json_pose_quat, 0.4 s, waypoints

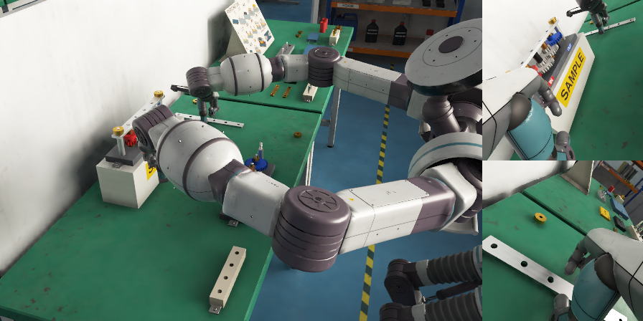R 965 -284 6, 0 -5 -100, 5 -100 5, 21, tips 24 29 133, 25 88 135, 9 54 93. L 848 298 154, 5 -4 -100, -70 71 -7, 16, tips 24 -33 133, 26 -84 135, 9 -54 93. Base. Camera 266 1194 877, 30 -78 -55, -93 -36 0
{"right": {"position": [0.965, -0.284, 0.006], "rotation": [0.025, 0.999, 0.023, 0.000], "gripper": 0.021, "thumb": [0.024, 0.029, 0.133], "index": [0.025, 0.088, 0.135], "middle": [0.009, 0.054, 0.093]}, "left": {"position": [0.848, 0.298, 0.154], "rotation": [0.016, -0.379, 0.925, -0.030], "gripper": 0.016, "thumb": [0.024, -0.033, 0.133], "index": [0.026, -0.084, 0.135], "middle": [0.009, -0.054, 0.093]}, "base": [0.000, 0.000, 0.000]}

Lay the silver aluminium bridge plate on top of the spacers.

{"right": {"position": [0.965, -0.284, -0.001], "gripper": 0.022, "index": [0.026, 0.088, 0.135], "middle": [0.008, 0.054, 0.093]}, "left": {"middle": [0.009, -0.054, 0.092]}}
